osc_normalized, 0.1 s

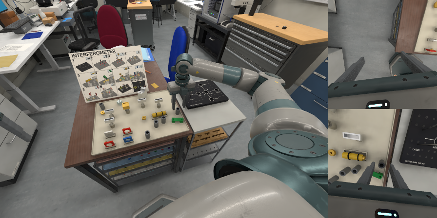R 514 -367 807, 0 0 -100, -24 -97 0, 52. L 562 330 937, 0 0 -100, -1 -100 0, 128. Camera 123 -40 1337, 58 -34 -74, -50 -86 0

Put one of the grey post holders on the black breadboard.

[-0.002, 0.001, -0.036, 0.000, 0.000, 0.000, 0.19, 0.000, 0.000, 0.000, 0.000, 0.000, 0.000, -1.00]
